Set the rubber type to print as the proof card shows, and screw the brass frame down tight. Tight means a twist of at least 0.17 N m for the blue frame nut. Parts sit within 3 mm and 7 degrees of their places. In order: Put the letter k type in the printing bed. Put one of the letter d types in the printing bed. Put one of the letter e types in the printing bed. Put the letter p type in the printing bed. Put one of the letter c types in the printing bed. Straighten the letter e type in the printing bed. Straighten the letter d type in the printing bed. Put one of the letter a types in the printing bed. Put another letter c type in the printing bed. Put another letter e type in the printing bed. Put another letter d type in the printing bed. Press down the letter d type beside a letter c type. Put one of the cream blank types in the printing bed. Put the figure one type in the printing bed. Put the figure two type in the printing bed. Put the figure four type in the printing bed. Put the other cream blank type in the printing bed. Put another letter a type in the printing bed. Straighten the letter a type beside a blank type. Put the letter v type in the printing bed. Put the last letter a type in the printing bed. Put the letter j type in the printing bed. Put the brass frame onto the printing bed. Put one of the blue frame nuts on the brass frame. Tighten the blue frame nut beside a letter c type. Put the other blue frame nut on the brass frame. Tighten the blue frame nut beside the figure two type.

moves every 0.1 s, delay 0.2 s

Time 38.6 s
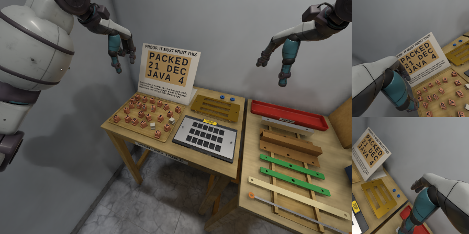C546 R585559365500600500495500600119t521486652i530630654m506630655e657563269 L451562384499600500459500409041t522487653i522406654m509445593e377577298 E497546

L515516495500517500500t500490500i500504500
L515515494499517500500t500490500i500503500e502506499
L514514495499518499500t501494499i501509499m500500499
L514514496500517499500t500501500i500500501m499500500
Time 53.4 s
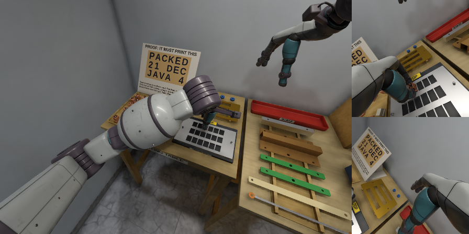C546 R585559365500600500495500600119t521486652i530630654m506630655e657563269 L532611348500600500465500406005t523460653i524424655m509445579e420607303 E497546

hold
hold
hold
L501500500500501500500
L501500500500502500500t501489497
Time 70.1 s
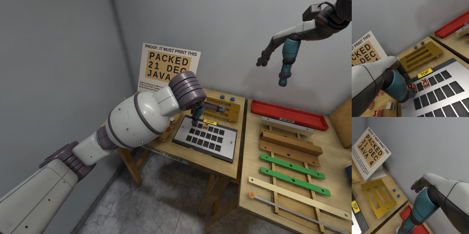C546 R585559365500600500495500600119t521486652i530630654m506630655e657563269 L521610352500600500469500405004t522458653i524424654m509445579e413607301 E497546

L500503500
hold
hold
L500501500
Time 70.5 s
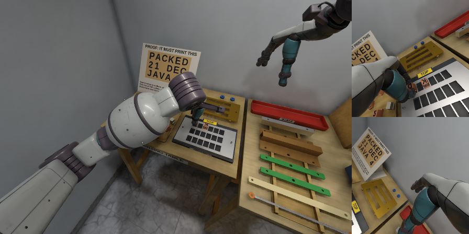C546 R585559365500600500495500600119t521486652i530630654m506630655e657563269 L521611353500600500469500405004t522459653i524424654m509445579e413608300 E497546

L500499499
L501499500
hold
L500501500
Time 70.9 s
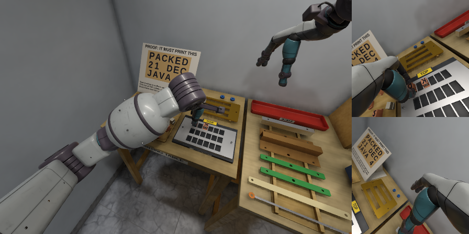C546 R585559365500600500495500600119t521486652i530630654m506630655e657563269 L521611352500600500469500405004t522459653i524424654m509445579e413608300 E497546

L500502500
L500503500
L500503500500500501500
L500503500
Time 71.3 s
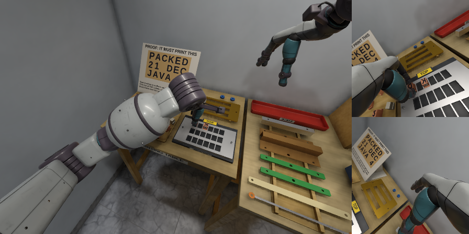C546 R585559365500600500495500600119t521486652i530630654m506630655e657563269 L521611352500600500469500405004t522459653i524424654m509445579e413608300 E497546

L501502500
L500502500
L500502500
L500502500
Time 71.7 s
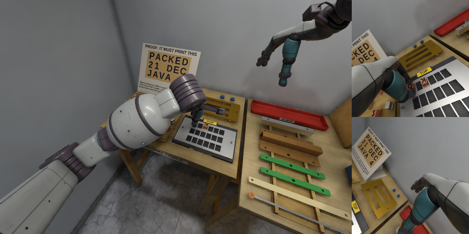C546 R585559365500600500495500600119t521486652i530630654m506630655e657563269 L521612352499600500469500405004t522459653i524424654m509445579e413608300 E497546

L500502500
L500502500
L500503500
hold
L500504500500500500500
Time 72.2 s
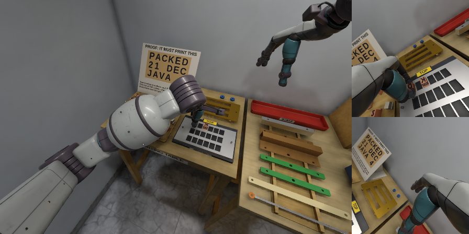C546 R585559365500600500495500600119t521486652i530630654m506630655e657563269 L521613353500600500469500405004t522459653i524424654m509445579e413608300 E497546

hold
L500503500501501500500
hold
L500500500500500500500
hold
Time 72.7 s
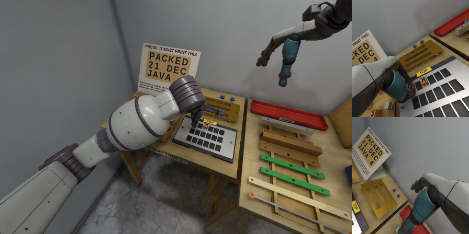C546 R585559365500600500495500600119t521486652i530630654m506630655e657563269 L521613353500600501469501405004t522459653i524424654m509445579e413609300 E497546

hold
hold
hold
Lt502488497i502512497
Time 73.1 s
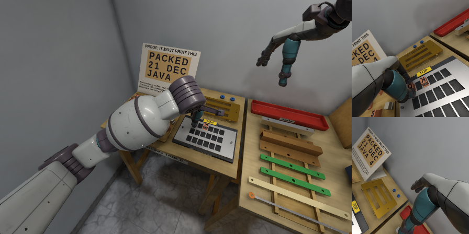C546 R585559365500600500495500600119t521486652i530630654m506630655e657563269 L521613352500600501469501405004t522459653i524424654m509445579e412609299 E497546

Lt501495499i501505499
Lt500501500i500500499
Li500499500
hold
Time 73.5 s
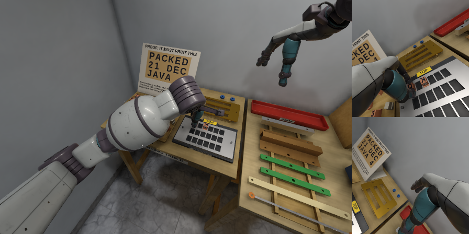C546 R585559365500600500495500600119t521486652i530630654m506630655e657563269 L521613352500600501469501405005t522459653i524423655m509445578e412609299 E497546

Lt500501500i500499500
hold
hold
hold
L500500501499500500500
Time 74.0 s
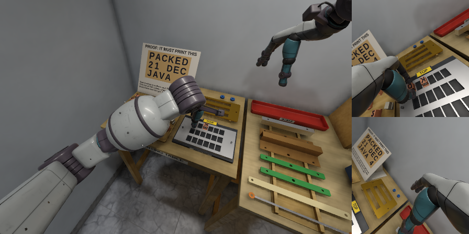C546 R585559365500600500495500600119t521486652i530630654m506630655e657563269 L521613352500600501469501405008t522461653i524421654m509445578e412609299 E497546

L500498501
L500493500499500500500i500501500
L500488499
L500484500500501500500
L499482501500502500500t501501500i500499500
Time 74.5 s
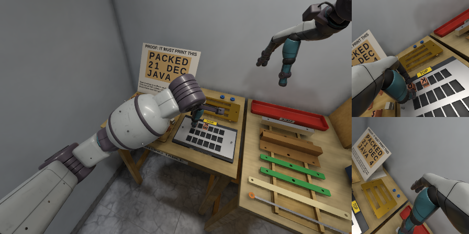C546 R585559365500600500495500600119t521486652i530630654m506630655e657563269 L521612353500600500469500405008t522461653i524421654m509445578e413608300 E497546

L498484503500506500500t500502500
L497490504500510500500
L495495506500514500500t500502500i500499500m500501506
L494498508500517500500t500502500i500499500m500500507
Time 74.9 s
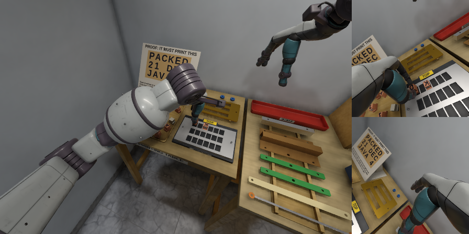C546 R585559365500600500495500600119t521486652i530630654m506630655e657563269 L521605353500600500465500406009t522462653i524421654m509445578e413605302 E497546

L494499510500518500500i499498500m500500507
L494500509499519499500m500500505
L493500509499519499500m499499504e484492498
L492500509500519499500m499500503
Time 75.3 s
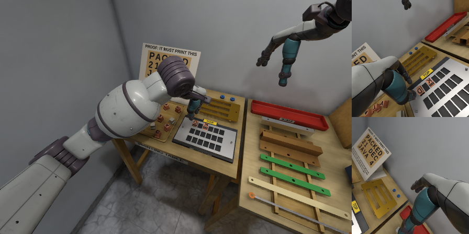C546 R585559365500600500495500600119t521486652i530630654m506630655e657563269 L519603356499600500444500417012t522464653i523419655m509445585e408602302 E497546

L493500510500519499500t499501500m500500503
L493501510500519499500
L494500510500519499500m500500502
L494500509499519500500m500500502
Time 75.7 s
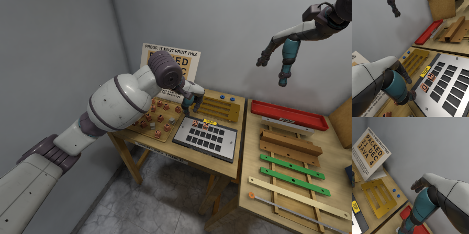C546 R585559365500600500495500600119t521486652i530630654m506630655e657563269 L516603360500600500423500436013t522465653i523418655m508445590e403599302 E497546

L494500509499519500500
L494501509500519500500
L494500509500519499500
L494499509500519500500
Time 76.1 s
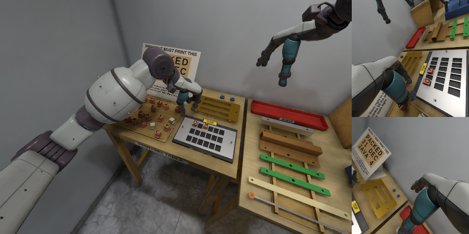C546 R585559365500600500495500600119t521486652i530630654m506630655e657563269 L514604364500600500408500461013t521465653i523418655m509445592e401596303 E497546

L494500509500519500500
L494501508499519500500
L493500509499519500500
L493499509500519500500
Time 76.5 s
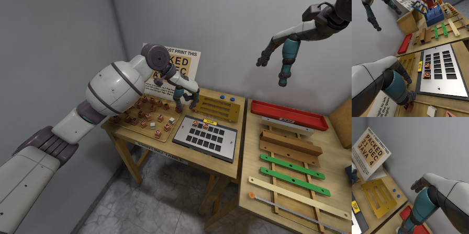C546 R585559365500600500495500600119t521486652i530630654m506630655e657563269 L511604368500600500400500492013t521465653i523418655m509445592e403593306 E497546

L494500509500519500500
L495501509500519501500
L495500509500519501500
L495500509500519501500
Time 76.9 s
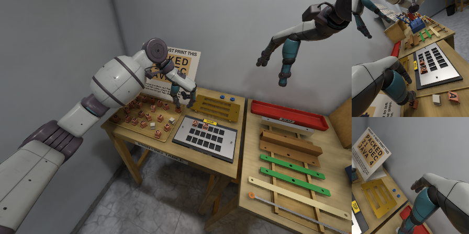C546 R585559365500600500495500600119t521486652i530630654m506630655e657563269 L508604371501600500401501517013t521465653i523418655m509445593e407590309 E497546

L494500509500519501500
L493500509500518501500
L493501508499518500500
L494502508499517500500
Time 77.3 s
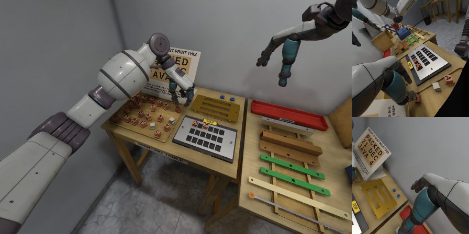C546 R585559365500600500495500600119t521486652i530630654m506630655e657563269 L506604375500600500410500544013t521465653i523418655m509445593e413585314 E497546

L496507506500513501500e509487508
L498512504500509501500e502488505
L498516502500505501500e497492503
L499519501
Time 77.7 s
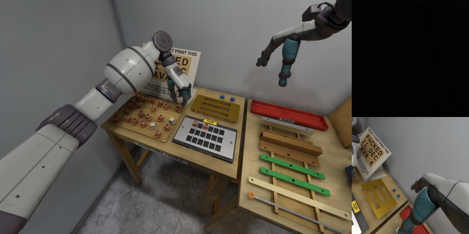C546 R585559365500600500495500600119t521486652i530630654m506630655e657563269 L503606378501600500424501565013t521465653i523418655m509445593e418579318 E497546

L500518501
L501515500
L500509499
L500504499
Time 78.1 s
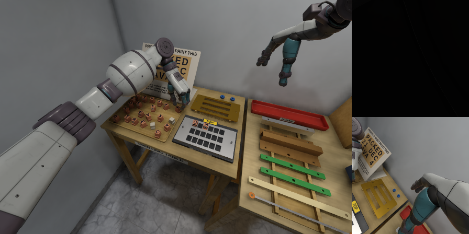C546 R585559365500600500495500600119t521486652i530630654m506630655e657563269 L503612379500600499426500567013t521465653i523418655m509445593e418580318 E497546

hold
L500501500
hold
hold
